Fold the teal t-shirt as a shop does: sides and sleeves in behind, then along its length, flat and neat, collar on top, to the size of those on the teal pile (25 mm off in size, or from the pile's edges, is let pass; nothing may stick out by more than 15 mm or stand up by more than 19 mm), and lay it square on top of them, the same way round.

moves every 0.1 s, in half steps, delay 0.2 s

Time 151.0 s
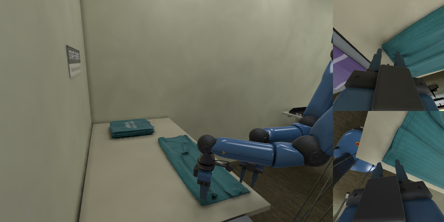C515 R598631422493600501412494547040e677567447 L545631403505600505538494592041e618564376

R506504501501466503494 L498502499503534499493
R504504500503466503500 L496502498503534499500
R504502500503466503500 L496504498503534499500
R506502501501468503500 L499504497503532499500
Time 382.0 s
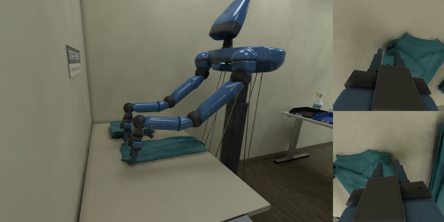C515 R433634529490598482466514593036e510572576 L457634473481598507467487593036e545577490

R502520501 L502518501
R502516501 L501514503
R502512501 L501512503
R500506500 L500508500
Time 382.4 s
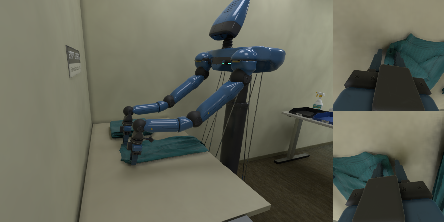C515 R433640529490598482466514593036e509570576 L457639473481598507467487593036e545577490

R500504500 L498504499
L500502500
L500502500
hold
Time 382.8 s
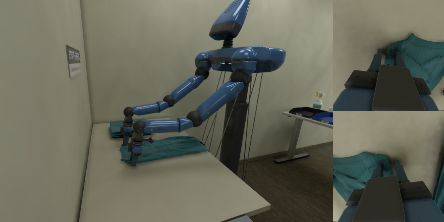C515 R433641529490598482466514593036e509570576 L457641473481598507467487593036e545577490

R500504500500500500495 L500502500500500500495
hold
hold
R500504500500500500505 L500502500500500500505
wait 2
R500502500500500500496 L500502500500500500496
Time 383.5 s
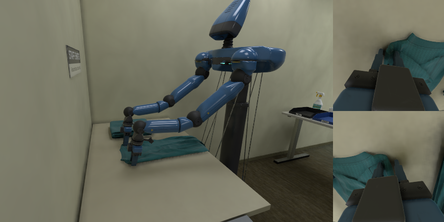C515 R433641529490598482467514593031e509570576 L457641473481598507467487593031e545577490

R499504497 L497502501
R500504496500500500491 L497502503500500500491
R502504494 L498502506
R502504494498500499495 L498502506500500500492
R502504494496500498500 L498502504502500501500
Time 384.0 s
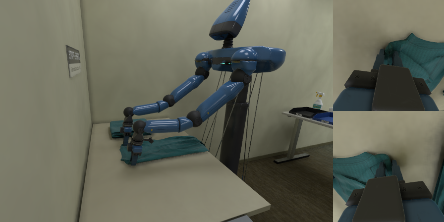C515 R433641529490598482467513593022e509569575 L457641473480598507467487593022e545577490

R502504494494500498496 L498502504506500502495
R503502493494500498500 L498502506506500501500
R502502494494500498496 L498504504506500501496
R502502496493500497500 L498504506509500504500
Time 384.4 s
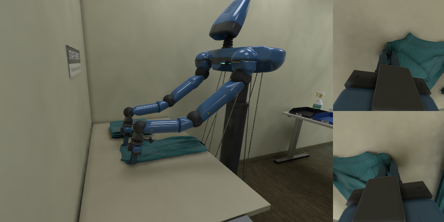C515 R434641527491597479467517593014e509569575 L456641474480597510467484593013e545577490

R502502496490500498497 L498504506509500504497
R502502494490500498500 L498504506510500502500
R502504494491500496500 L500506504508498501500
L500506504
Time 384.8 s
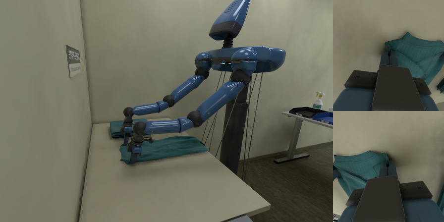C515 R434641526493596474467523592006e509570577 L456641476478596516468477592006e545577489

R502504496 L498508504
hold
hold
R499504497 L499506502
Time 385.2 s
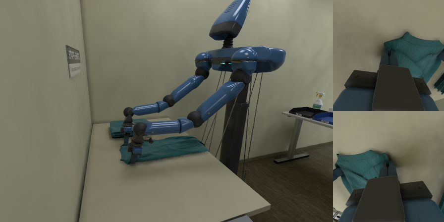C515 R434641526494595471467526591006e508570577 L456641476477596518467475591006e545577488

hold
hold
hold
R499496497499500502500 L500498500499500502500
R498488499498500504500 L500490500498500504500
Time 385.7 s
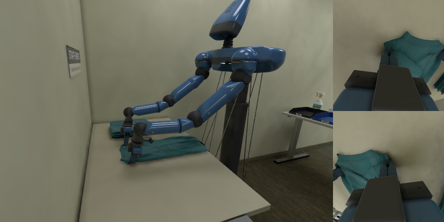C515 R434641526494595471467526591006e508570577 L456641476477596518467475591006e545577488

R497480501500502504500 L498482499498500504500
R499474502499502506500 L496474498496498505500
R498472499499502508500 L494472498495498507500
R496474500499502508500 L493472497497498507500
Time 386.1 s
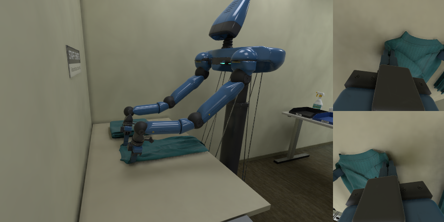C515 R434639526492595471467525591006e510573578 L455639476475595517468475591006e547579489

R490476498499502508500 L490474493497498507500
R486478496498502510500 L486478492496498509500
R483480493496502509500 L482480492496498509500
R480482491496502509500 L479482493496498509500
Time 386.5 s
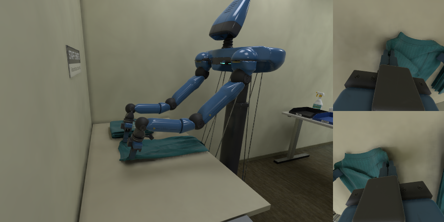C515 R433633525485594470467524591006e513576579 L454633475470594514467476591006e548580490

R477484492496504509500 L476484494498496510500
R479490493497504507500 L477488492498496510500
R479492493497502507500 L480492491497498507500
R483494495499500506500 L485496494498500506500
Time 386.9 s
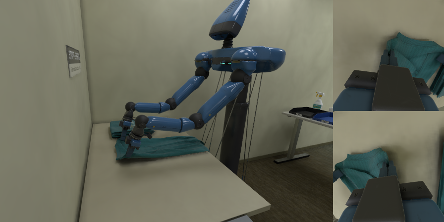C515 R429629524478592468467524591006e513576579 L449629474463592511467476591006e548580490

R490496498500500504500 L491498496498500504500
hold
hold
hold
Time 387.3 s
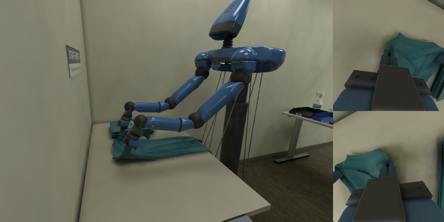C515 R425628523474591467467524591006e512575578 L446628472459591509468476591006e547579489

hold
B504500500
B510500500
B516500500
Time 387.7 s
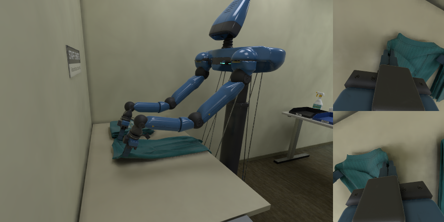C515 R425628523474591467467524591006e512575578 L446628472458591509467476591006e547579489

B521501500
B523501500
B522500499
L502498501 B519500499
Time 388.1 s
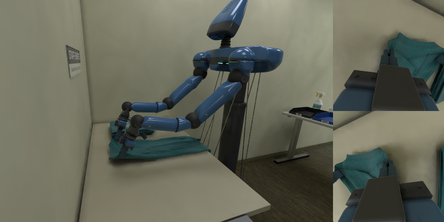C515 R419628521474591467467524591006e506575576 L440628470458590509467476592006e541579487

B514500500
B506500500
hold
hold
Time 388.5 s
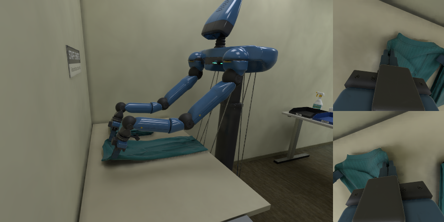C515 R410628518474591467467524591006e498575573 L431628467459591509468476592006e533579484

hold
hold
hold
hold
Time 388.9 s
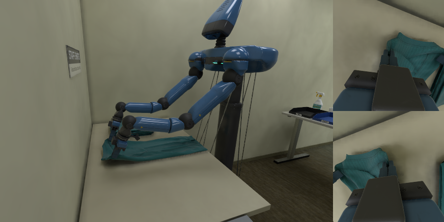C515 R411627518474591467467524591006e498575573 L432628467458590509468476592006e532579484

hold
hold
hold
hold
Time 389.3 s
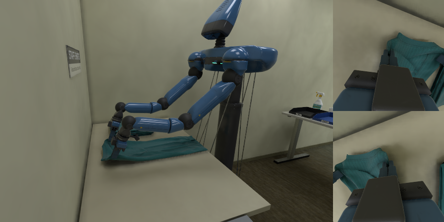C515 R410628518474591467467524591006e498575573 L431628467459591509468476592006e532579484

hold
R496512498503500497500 L498510499500500496500
R494524498505498493500 L496520500500500491500
R494528498 L494528498
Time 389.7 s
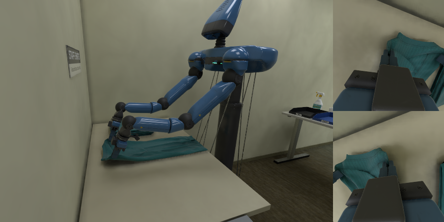C515 R411628518474591467467524591006e498575573 L431628467459591509468476592006e532579484

R496532500 L497532497
R499532502 L501532498
R502526501 L504528502
R502522501 L506522502
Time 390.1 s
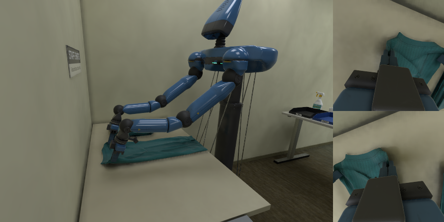C515 R409635517477592469467523592006e494569571 L430634467462592509467478592006e529575484

R504516502500500500503 L504516502500502500503
R503510503 L503510499
R499506506500500500514 L502504494500500500514
R498502510 L504502491
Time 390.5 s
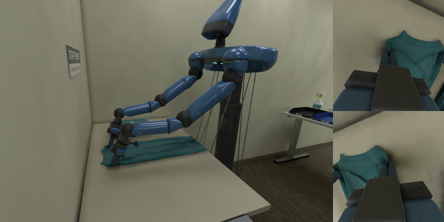C515 R410639517477592469467523592006e493568571 L431640467462592509467477592006e529575484

R496502514500500500508 L505500489500500500508
R496502514 L505500489
R495504517 L506502487
R492502518 L505500485
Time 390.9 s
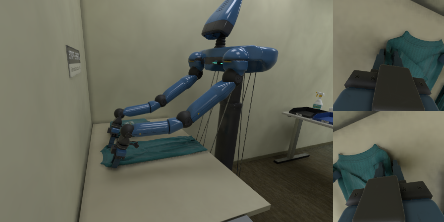C515 R410640519477592468467523591027e493569572 L432640465462592509467477592028e530575483

R491502520 L506500481
R492500523 L507498479
R492500523 L507496479
R493496521 L506494481
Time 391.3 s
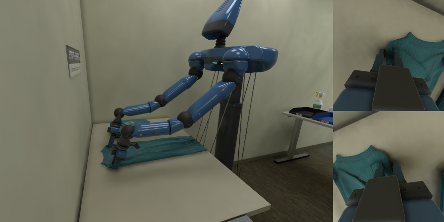C515 R408640522477592468467523592027e493569573 L433640462462592509467477592028e531576481

R494490519 L505490483
R495480511 L504482491
R500468504 L503470497
R510454502 L508454506
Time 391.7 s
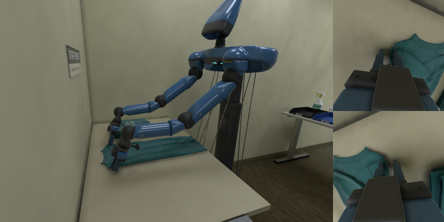C515 R407639527477592469467523592027e493571576 L434639458462592509467477592028e531576479

R520442500502500501500 L515440515498500499500
R536436503507500503500 L529436524492500499500
R554434506514500508500 L543438527486498498500
R568440510513500510500 L557444534484498497500
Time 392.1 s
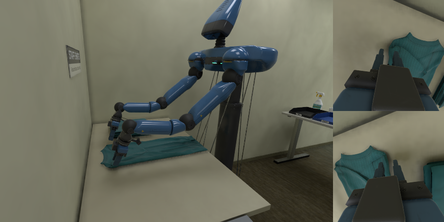C515 R409629528476592469467523592027e496575577 L436629459462592509467478592028e534579480

R578448512511502509500 L568452540485500500500
R583462514512502507500 L576462542485500500500
R587476516512500507500 L578472541486500498500
R583484519510500507500 L575482537487500499500
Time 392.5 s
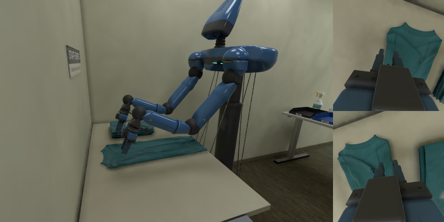C515 R423616530470593477467512594027e508587578 L448617466462593498466489594028e543589488

R575488517508500506500 L571488533491500500500
R561494516507500503500 L559494525494500498500
R545498513506500502500 L543498516495500496500
R523500508 L523500508
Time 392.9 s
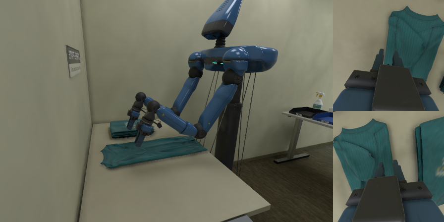C515 R441611534464592484466503594027e521596580 L465611474462592489466497594028e555598494

hold
R500502500 L500502500500500500500
hold
B499500500
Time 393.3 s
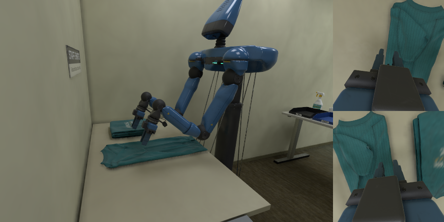C515 R447611536463592487467500594027e526598581 L471611476463592487466500594028e559600496

B493501500
B481501500
B467502500
B456503500
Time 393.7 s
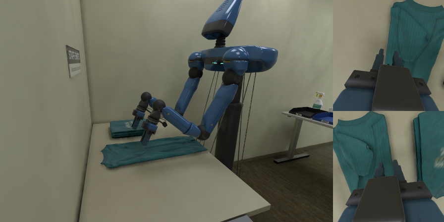C515 R448612536463592487466500594027e527598582 L472612476463592487466500594028e560600496

B447504500
B442504500
B440504500
B442503500
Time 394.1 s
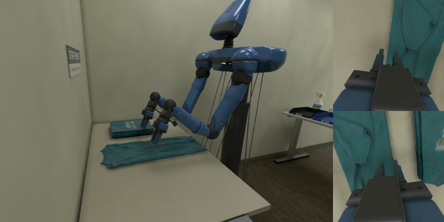C515 R466611541463592487466500594027e545598587 L490611482463592487466500594028e578600501

B446503500
L497500501 B452503500
B462503500
B475502500
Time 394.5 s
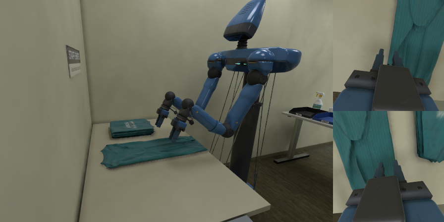C515 R491611548463592487466500594027e570598594 L515611489463592487466500594028e603600509

B488501500
hold
R492506499501500498500
hold
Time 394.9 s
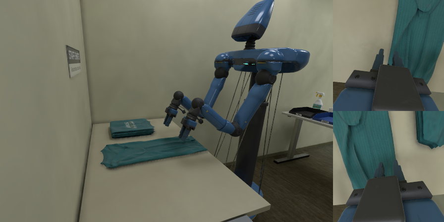C515 R504610552463592486466500594027e582598597 L528611492463592487466500594028e615600512

hold
hold
hold
hold
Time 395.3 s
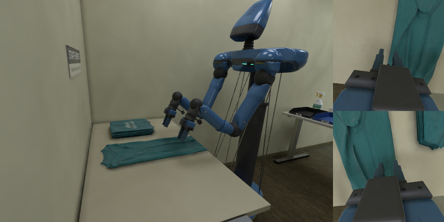C515 R502612551464592487466500594027e581598597 L526612492463592487466500594028e614600512

R498502499
hold
R502498501500500500504
R504498502502496501500 L498500504499508497500
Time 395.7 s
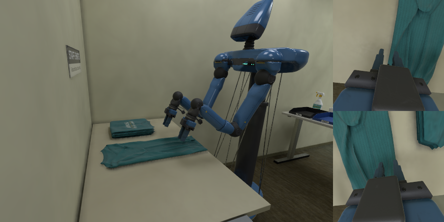C515 R502611551463592487466500594027e581598597 L526611492463592487466500594028e615600512

R505498504506488502500 L491504507498516495505
R506500507507484505500 L485506509496522494500
R508502508508480506500 L483506510497526492503
R509500508510478507500 L483506510497528492500
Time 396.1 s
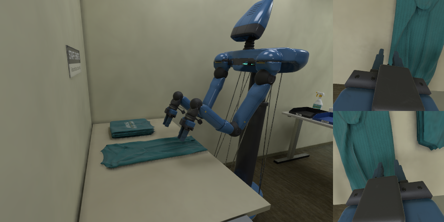C515 R503611552463592487462498593031e582598597 L526612493464593488472501596028e613599512

R509498508510476507500 L484508511495528491500
R511498509511474505500 L484510511495530491500
R513498510513474506504 L483510510495532491500
R511498509512472507500 L483512510495532491500
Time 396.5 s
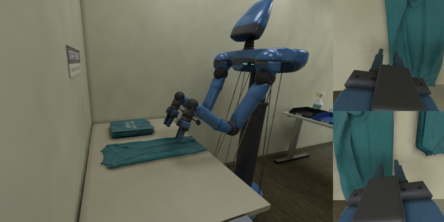C515 R505611554461591487448490585031e584600599 L522614495468595492493506600031e609597511

R511500509512470507500 L483512510496532489503
R512500512514470508500 L482514512496532489500
R512498512514470508500 L482514512495534491504
R513500510514470508500 L484514511493534491500
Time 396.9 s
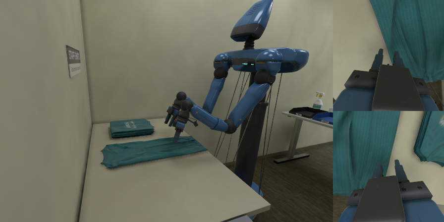C515 R507611556459590487431479570035e587601601 L518617497474597496519509598031e604594511

R513500510514470508500 L485514509494534489500
R513498510514470508500 L485516509496534489500
R510498511514470508505 L485516509497534492500
R511498509512470507500 L484516511497534492500
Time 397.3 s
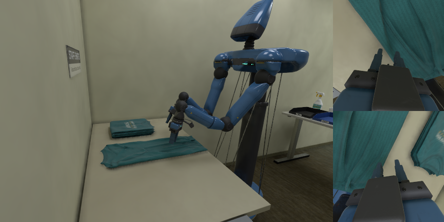C515 R510611558456589487419468549035e591603603 L514620500482598498545510589035e599590511

R513500510513472506503 L484518511499534493503
R511500509513474506500 L485518509501534494500
R509502508510474507500 L486518507501534494504
R510500507510476507500 L486518507502532496500
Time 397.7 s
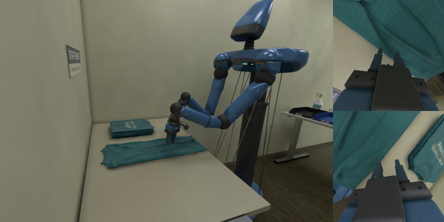C515 R513611560455588485412459526040e594605605 L510624502488599500567508574035e594587511

R508498506510478507500 L489520506502530496500
R508498506509482504500 L489520506500528496500
R508500506507484503500 L491520507500528496500
R505500504504490502500 L492518508500526496500
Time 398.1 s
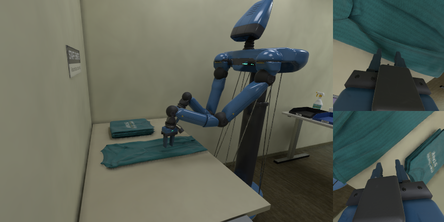C515 R515611562453587484412453505038e597606608 L507629503493600504584504555039e590583511

R501500503502496501500 L493518506500524496504
R500498500500498500504 L494522504501516498500
R500498500500500500500 L496528505500506500500
L498528504
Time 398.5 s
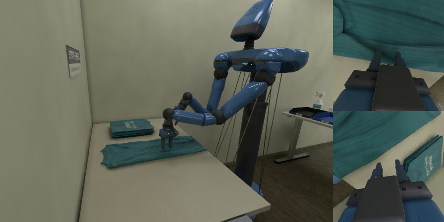C515 R516611563453587483412452496038e598606608 L505633505498600504593501536039e586579511

L498520504500500500503
R500500500500500500504 L498512506500500500497
R500500500500500500504 L496504509
R500500500500500500504 L496500514
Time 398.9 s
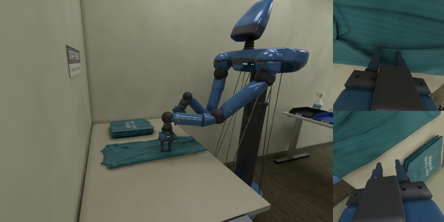C515 R516611563453587483412452496038e598606608 L505639506498600505594500533043e585578511

R500500500500500500497 L495498517
L494498519
L494498519
L494500519
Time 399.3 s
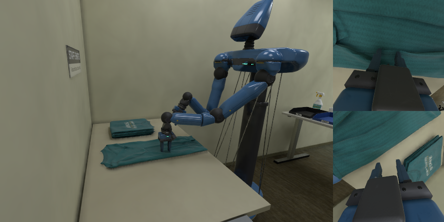C515 R516611563453587484412452496042e598606608 L504640509498600505594500533040e584577513

L493500521
L493500521
L494500519
L495494515
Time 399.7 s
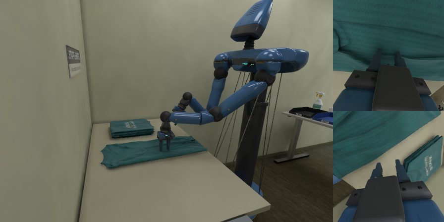C515 R516611563453587484412452496040e598606608 L502640513498600505594500533040e583576515

L498486510
L503468503
L512448497
L525436487
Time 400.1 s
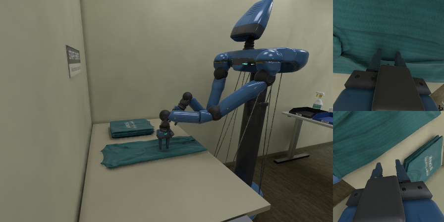C515 R516611563453587483412452496040e598606608 L501638516498600505594500533040e582575516

L535434480
L529456484
L512484492
L503498499
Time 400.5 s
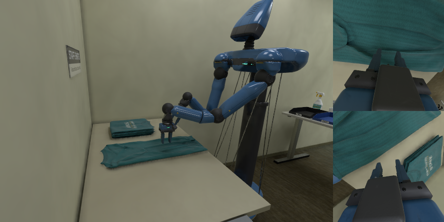C515 R516611563453587483412452496040e598606608 L506625514497600505594501533040e586579515

R500500500
hold
L500498500500492500500
L498498499502480501500
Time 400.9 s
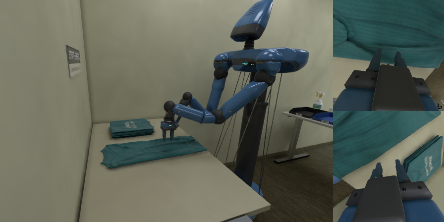C515 R516611563453587483412452496040e598606608 L507623513498600505594500533040e587580515

L498500499502474501500
L498502499501472498500
L496502498501470498500
L496500498502468501503
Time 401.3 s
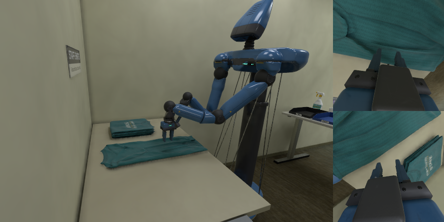C515 R516611563453587483412452496040e598606608 L507623513497600505589500545040e587580515

L497500497502466501500
L496502494500464500500
L493502495500464500497
L493502495502462501495
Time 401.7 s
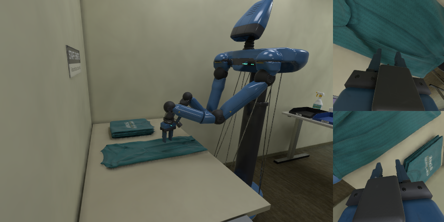C515 R516611563453587483412452496040e598606608 L506624513496600505575499566042e587580514

L493504495503462499500
L493506495501462498505
L492504494500462500500
L492504494502462501500
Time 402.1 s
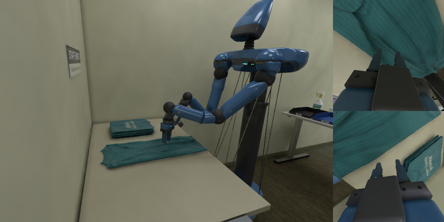C515 R516611563453587483412452496040e598606608 L505624511495600505553498585038e586579514

L492504492502462501500
L492506492500464500500
L492506492501464498500
L491506492503464499500
